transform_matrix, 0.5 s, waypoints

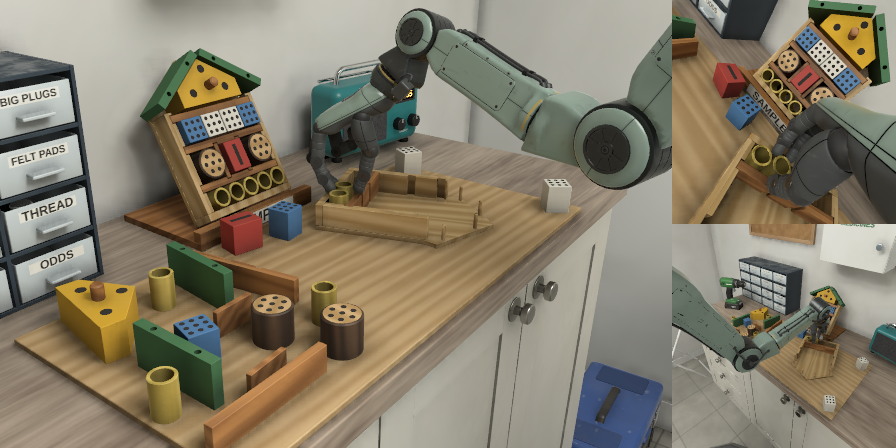R 698 -18 73, -2 -1 -100, 92 39 -2, 26, tips 20 31 149, 32 76 150, 8 78 150, -14 51 67. Base. Camera 4 805 469, 60 -69 -40, -76 -65 0
matrix: -0.388 0.921 -0.020 0.698 0.921 0.388 -0.006 -0.018 0.002 -0.021 -1.000 0.073; gripper: 0.026; thumb: 0.020 0.031 0.149; index: 0.032 0.076 0.150; middle: 0.008 0.078 0.150; ring: -0.014 0.051 0.067
base: 0.000 0.000 0.000

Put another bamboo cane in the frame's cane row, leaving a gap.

matrix: -0.388 0.921 -0.020 0.698 0.921 0.388 -0.006 -0.017 0.002 -0.021 -1.000 0.081; gripper: 0.039; thumb: 0.020 0.027 0.149; index: 0.031 0.086 0.150; middle: 0.008 0.086 0.150; ring: -0.014 0.049 0.078
